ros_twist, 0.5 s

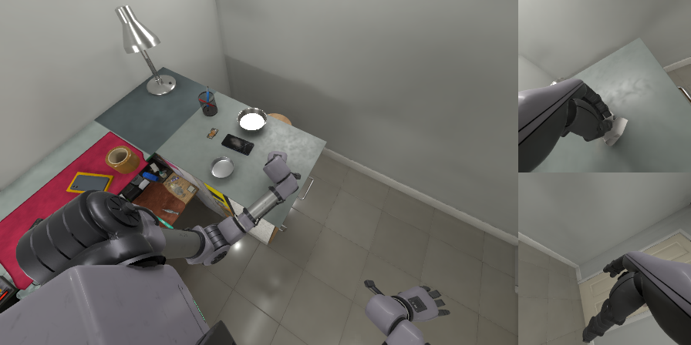R 534 -364 217, 26 -48 -84, 89 -21 40, 96, tips 15 -12 123, 26 105 124, 5 106 125, -16 106 122, -40 102 103. L 517 291 218, 1 1 -100, -77 -64 -1, 0, tips 16 -42 123, 21 -57 125, 5 -55 124, -12 -43 56, -28 -40 51. Base. Camera 199 48 967, 28 34 -90, 78 -63 0

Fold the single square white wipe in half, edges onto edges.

right_twist: {linear: {x: 0.000, y: 0.000, z: 0.000}, angular: {x: 0.00, y: 0.00, z: 0.00}}
right_gripper: {position: 0.096}
right_thumb: {thumb_x: 0.000, thumb_y: 0.000, thumb_z: 0.000}
right_index: {index_x: 0.000, index_y: 0.000, index_z: 0.000}
right_middle: {middle_x: 0.000, middle_y: 0.000, middle_z: 0.000}
right_ring: {ring_x: 0.000, ring_y: 0.000, ring_z: 0.000}
right_little: {little_x: 0.000, little_y: 0.000, little_z: 0.000}
left_twist: {linear: {x: -0.001, y: 0.000, z: 0.054}, angular: {x: 0.00, y: 0.00, z: 0.00}}
left_gripper: {position: 0.000}
left_thumb: {thumb_x: 0.000, thumb_y: 0.000, thumb_z: 0.000}
left_index: {index_x: 0.000, index_y: 0.000, index_z: 0.000}
left_middle: {middle_x: 0.000, middle_y: 0.000, middle_z: 0.000}
left_ring: {ring_x: 0.000, ring_y: 0.000, ring_z: 0.000}
left_little: {little_x: 0.000, little_y: 0.000, little_z: 0.000}
cmd_vel: {linear: {x: 0.000, y: 0.000}, angular: {z: 0.000}}
